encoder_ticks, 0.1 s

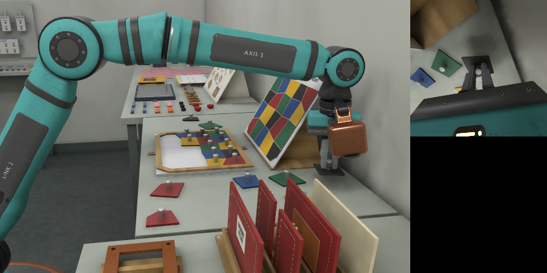R joints -14 27 73 0 80 104, 896 203 55, 0 0 -100, 100 0 0, 13. Camera 744 -624 383, -16 94 -31, 99 17 -1
1893,2350,2880,2048,2957,3229,13

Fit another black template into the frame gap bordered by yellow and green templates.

1920,2274,2980,2048,2934,3203,0
